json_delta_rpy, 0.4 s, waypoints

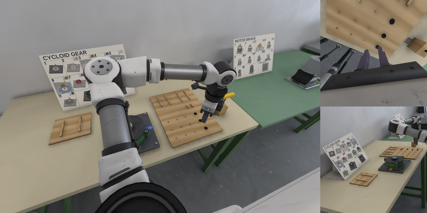R 525 -344 84, -1 1 -100, 63 -78 -1, 26. Base. Camera 246 -28 535, 66 -24 -72, -34 -94 0

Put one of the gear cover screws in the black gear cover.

{"arm": {"position": {"x": -5.8, "y": -20.7, "z": -47.6}, "rotation": {"roll": -0.3, "pitch": -0.3, "yaw": 1.3}, "grip": 0.26}}
